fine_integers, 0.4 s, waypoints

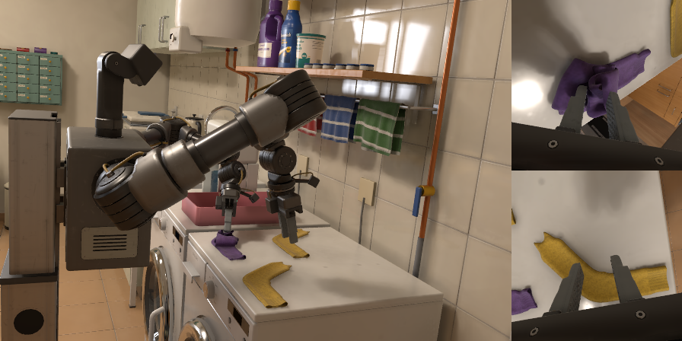R 500 -116 982, 26 0 -97, 2 -100 0, 36. L 440 213 891, -21 -61 -76, -25 -72 64, 26. Base. Camera -50 -1242 1375, 36 92 -18, 93 -35 8
49982,-11563,98162,31138,308,4102,3567,43995,21344,89142,24132,-4027,-1490,2618,0,0,0

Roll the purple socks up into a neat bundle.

49974,-11571,98166,31139,307,4103,3567,44389,22379,90456,24494,-3876,-1332,2620,-2,0,1
